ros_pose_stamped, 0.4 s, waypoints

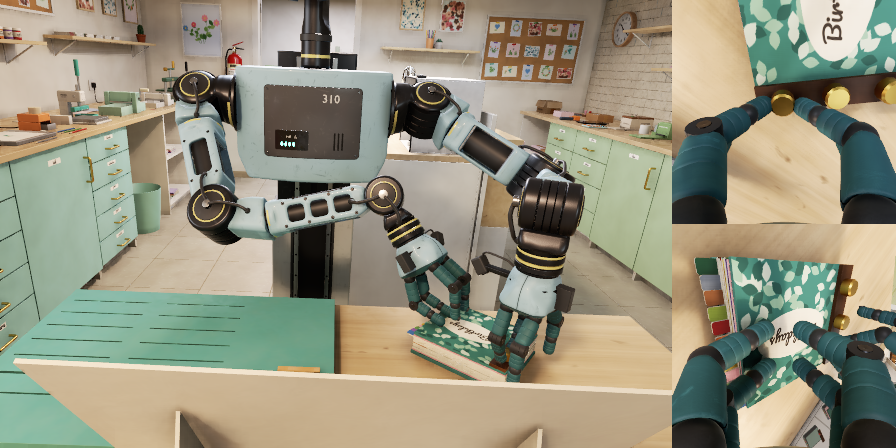R 392 249 59, 39 52 -76, 46 60 65, 14, tips 19 -15 131, 19 15 131, -19 15 131, -19 -15 131. L 510 319 60, 0 0 -100, -68 73 0, 15, tips 18 15 131, 19 -17 132, -19 -56 131, -19 56 131. Base. Camera 1062 40 441, -94 2 -33, 0 100 4
right_pose: {position: {x: 0.3918, y: 0.2490, z: 0.0590}, orientation: {x: 0.302, y: 0.888, z: 0.327, w: 0.110}}
right_gripper: {position: 0.0141}
right_thumb: {thumb_x: 0.0185, thumb_y: -0.0151, thumb_z: 0.1310}
right_index: {index_x: 0.0186, index_y: 0.0152, index_z: 0.1306}
right_middle: {middle_x: -0.0186, middle_y: 0.0153, middle_z: 0.1309}
right_ring: {ring_x: -0.0186, ring_y: -0.0149, ring_z: 0.1310}
left_pose: {position: {x: 0.5104, y: 0.3186, z: 0.0602}, orientation: {x: -0.367, y: 0.930, z: 0.000, w: 0.001}}
left_gripper: {position: 0.0154}
left_thumb: {thumb_x: 0.0178, thumb_y: 0.0150, thumb_z: 0.1315}
left_index: {index_x: 0.0186, index_y: -0.0167, index_z: 0.1320}
left_middle: {middle_x: -0.0186, middle_y: -0.0560, middle_z: 0.1307}
left_ring: {ring_x: -0.0186, ring_y: 0.0561, ring_z: 0.1310}
base: {forward: 0.0000, left: 0.0000, turn_left: 0.000}

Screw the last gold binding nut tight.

right_pose: {position: {x: 0.3916, y: 0.2472, z: 0.0476}, orientation: {x: 0.303, y: 0.890, z: 0.321, w: 0.110}}
right_gripper: {position: 0.0336}
right_thumb: {thumb_x: 0.0185, thumb_y: -0.0343, thumb_z: 0.1343}
right_index: {index_x: 0.0186, index_y: 0.0147, index_z: 0.1306}
right_middle: {middle_x: -0.0186, middle_y: 0.0144, middle_z: 0.1308}
right_ring: {ring_x: -0.0186, ring_y: -0.0353, ring_z: 0.1347}
left_pose: {position: {x: 0.5137, y: 0.3148, z: 0.0604}, orientation: {x: -0.237, y: 0.972, z: 0.000, w: 0.000}}
left_gripper: {position: 0.0006}
left_thumb: {thumb_x: 0.0177, thumb_y: 0.0124, thumb_z: 0.1308}
left_index: {index_x: 0.0186, index_y: -0.0102, index_z: 0.1302}
left_middle: {middle_x: -0.0186, middle_y: -0.0565, middle_z: 0.1306}
left_ring: {ring_x: -0.0186, ring_y: 0.0563, ring_z: 0.1309}
base: {forward: 0.0001, left: 0.0001, turn_left: 0.000}
